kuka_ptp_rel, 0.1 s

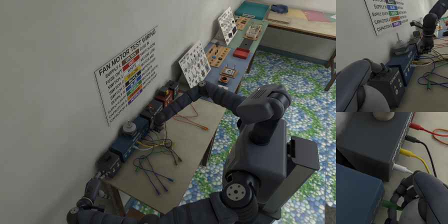R joints 80 34 -109 81 -122 68 -10, 636 -231 40, 46 33 -82, -10 -90 -42, 0, tips 16 36 106, 19 56 108, 7 45 63, -11 43 56, -22 42 51. L joints 64 32 -56 29 132 -85 -75, 637 242 153, -16 -58 -80, -44 76 -47, 96, tips 15 12 123, 21 -106 124, 4 -106 125, -13 -107 122, -28 -104 102. Torso joints 731. Camera 188 613 1166, 25 -67 -70, -93 -37 1

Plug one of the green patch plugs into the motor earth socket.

R: PTP_REL {A1 -0.03, A2 -0.16, A3 0.06, A4 -0.47, A5 0.15, A6 -0.12, A7 -0.32}
L: PTP_REL {A1 0.04, A2 -0.08, A3 -0.02, A4 -0.15, A5 -0.02, A6 -0.04, A7 -0.04}
